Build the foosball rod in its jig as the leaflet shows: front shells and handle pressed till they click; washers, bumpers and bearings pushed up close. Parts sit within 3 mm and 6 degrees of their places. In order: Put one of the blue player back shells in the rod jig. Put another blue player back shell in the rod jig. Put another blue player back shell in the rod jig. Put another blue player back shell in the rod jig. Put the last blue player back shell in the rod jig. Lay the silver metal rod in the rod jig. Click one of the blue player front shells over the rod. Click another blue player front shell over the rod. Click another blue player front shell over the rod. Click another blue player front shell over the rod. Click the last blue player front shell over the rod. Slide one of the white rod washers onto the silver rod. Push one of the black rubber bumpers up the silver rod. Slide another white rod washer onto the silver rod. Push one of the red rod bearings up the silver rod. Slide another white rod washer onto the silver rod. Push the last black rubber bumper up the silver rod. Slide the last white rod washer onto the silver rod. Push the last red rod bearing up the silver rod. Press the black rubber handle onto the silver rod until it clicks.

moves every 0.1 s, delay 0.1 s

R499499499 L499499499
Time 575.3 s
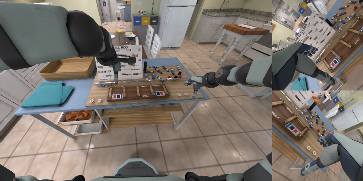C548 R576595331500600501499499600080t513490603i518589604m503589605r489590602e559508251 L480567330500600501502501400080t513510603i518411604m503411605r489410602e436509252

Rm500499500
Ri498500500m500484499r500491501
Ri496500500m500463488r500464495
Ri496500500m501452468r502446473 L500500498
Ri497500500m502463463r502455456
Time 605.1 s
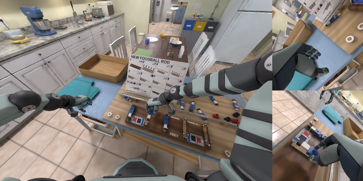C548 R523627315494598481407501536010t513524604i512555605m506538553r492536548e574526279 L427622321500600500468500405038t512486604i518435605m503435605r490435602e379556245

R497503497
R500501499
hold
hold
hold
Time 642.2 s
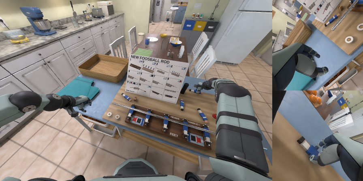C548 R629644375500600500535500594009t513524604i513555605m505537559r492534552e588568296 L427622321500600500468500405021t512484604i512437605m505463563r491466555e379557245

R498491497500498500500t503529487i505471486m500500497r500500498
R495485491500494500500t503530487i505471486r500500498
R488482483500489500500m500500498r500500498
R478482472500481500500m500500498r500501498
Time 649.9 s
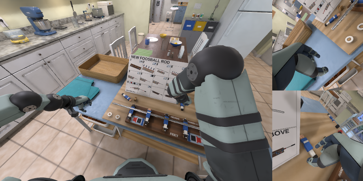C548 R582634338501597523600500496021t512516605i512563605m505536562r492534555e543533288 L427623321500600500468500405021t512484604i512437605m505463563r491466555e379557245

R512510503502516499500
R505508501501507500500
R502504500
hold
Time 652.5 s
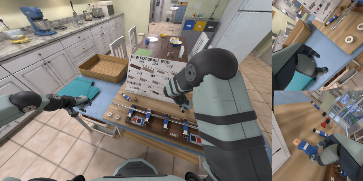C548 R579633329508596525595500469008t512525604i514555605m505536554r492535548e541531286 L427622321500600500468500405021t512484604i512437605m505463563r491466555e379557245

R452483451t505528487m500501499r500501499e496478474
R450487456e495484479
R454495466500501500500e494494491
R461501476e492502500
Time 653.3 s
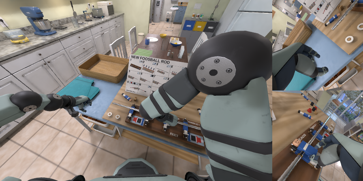C548 R547628302509597524595499468008t512525604i514555605m505538553r492536547e534523275 L428623321500600500468500405021t512484604i512437605m505463563r491466555e379556245

R501500499
hold
hold
hold
R502499500
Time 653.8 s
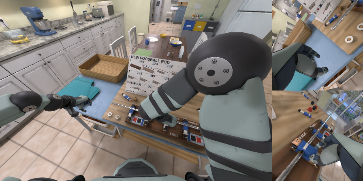C548 R546628302508597524595500468009t513525604i514555605m505538553r492536547e534523275 L427623321500600500468500405021t512484604i512437605m505463563r491466555e379556245

hold
R502500499
hold
Rt506529487
hold
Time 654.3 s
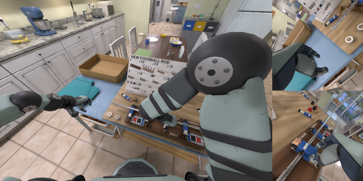C548 R547628302508597524595500468009t513525604i514555605m505538553r492536547e534523275 L427623321500600500468500405021t512484604i512437605m505463563r491466555e379556245

R500501499500502500500
R499504498501506500500
R499506498501507500500
R500507499
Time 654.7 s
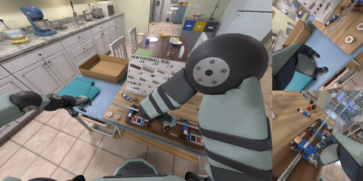C548 R546630302510596524593500463009t516525604i514555605m505538553r492536547e534525277 L427623321500600500468500405021t512484604i512437605m505463563r491466555e379556245

R501507499
R501507498t501529487e501507508
R501506498e504508509
R501507500e504509510
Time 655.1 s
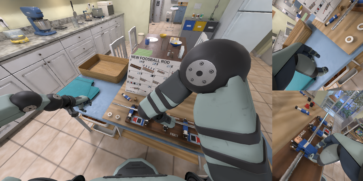C548 R546632302510596524592500461009t516525604i514555605m505538553r492536547e534526279 L428623321500600500468500405021t512484604i512437605m505463563r491466555e379556245

R501508500e503508509
R501509499e500508508
hold
hold
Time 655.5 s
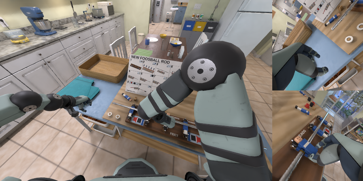C548 R547633303511596525592500461009t516524604i514554605m505538553r492536547e536528282 L428622322501600500468500405021t512484604i512437605m505463563r491466555e380556246

R501503500
R501496499
R501494499
hold
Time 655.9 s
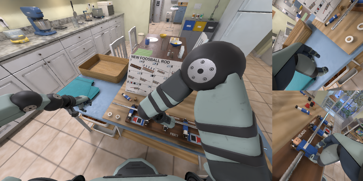C548 R546632302510596524592500461009t514524604i514554605m505538553r492536547e536527280 L428622321500600500468500405021t512484604i512437605m505463563r491466555e379556245

hold
hold
R501499499
R501501499501499500500
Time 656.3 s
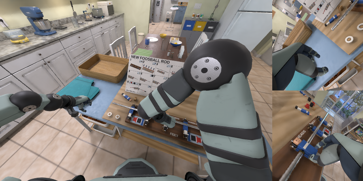C548 R546631302510596524592500461009t514524604i514554605m505538553r492536547e536527280 L427622321500600500468500405021t512484604i512437605m505463563r491466555e379556245

R501503498501497500500
R500505498501496500500
R501504500
R501504500
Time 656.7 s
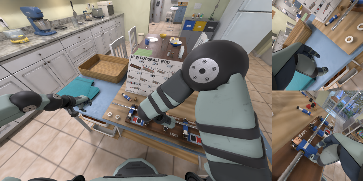C548 R546633302509596526594500465009t514524604i514554605m505538553r492536547e535527280 L427622321500600500468500405021t512484604i512437605m505463563r491466555e379556245

R501505499
R501506498
R501507499t504530487i504472487
R501507500
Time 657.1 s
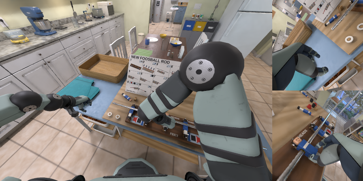C548 R546633302510596527594500465009t515524604i514554605m505538553r492536547e535528281 L428622321501600500468500405021t512484604i512437605m505463563r491466555e380556245

R501507500
R500504499t502530487
R500497499
R501495499
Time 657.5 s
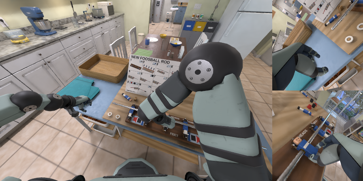C548 R546633302510596527594500465009t514524604i513554605m505538553r492536547e535527281 L428622321500600500468500405021t512484604i512437605m505463563r491466555e380556246

R501496499
hold
hold
hold
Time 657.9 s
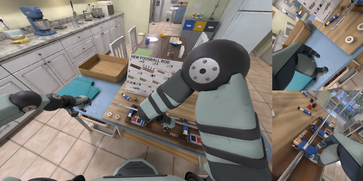C548 R546632302509596526594500465009t513524604i513554605m505538553r492536547e535527280 L427622321500600500468500405021t512484604i512437605m505463563r491466555e379556245

R501500498t502516495i503485495
R501502498t501500500i500499500
Rt500499500i500501500
R501500499500500500500
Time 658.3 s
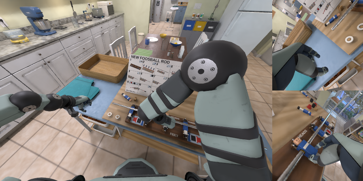C548 R546633302509596526594500465012t514522604i513556605m505538553r492536547e535527280 L427622321501600500468500405021t512484604i512437605m505463563r491466555e379557245

Rt499500500i500501500
R501498499i500501500
R501495499t500496500i500505500
R503491500t500493500i500507500m500499504r500499504
R512486502m500500505
